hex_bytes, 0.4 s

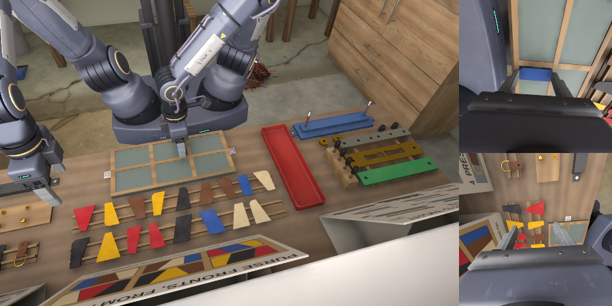R -353 513 332, 0 100 1, -26 0 97, 75. L -134 655 570, 0 100 0, 26 0 -97, 68. Camera 674, 2 77 64, 100 -2 0

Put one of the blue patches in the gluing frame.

8008008008008008005177FB7FC82D7F87F580E3FE
